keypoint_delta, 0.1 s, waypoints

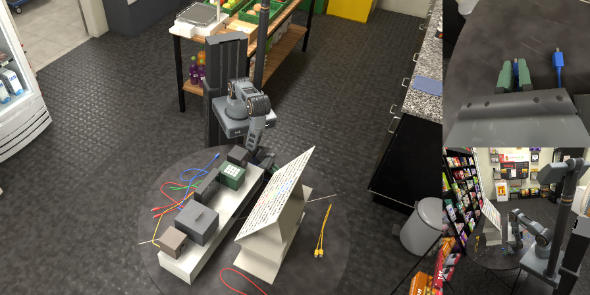R 320 1510 1292, 76 50 -41, -47 1 -88, 12. Base. Camera 1535, 1 72 70, 100 -1 0

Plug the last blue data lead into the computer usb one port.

R499476501494500489505500510 B500500500
